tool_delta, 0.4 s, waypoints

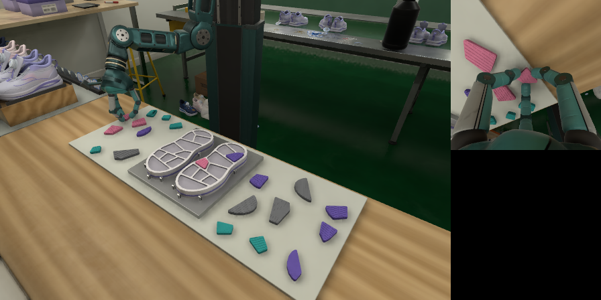R -348 456 834, 0 100 0, 25 0 97, 23, tips 0 -19 152, 17 10 153, -17 10 152. Base. Camera 1300, -1 59 81, 100 1 0

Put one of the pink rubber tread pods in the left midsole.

R485490463500500489485t500504499i491495496m505496497 B500500500
